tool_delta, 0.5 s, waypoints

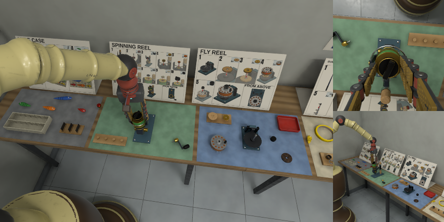R -144 726 458, 0 100 0, -100 0 1, 48. Base. Camera 932, -2 84 55, 100 2 0

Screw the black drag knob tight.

R499500499500500374500 B500500500
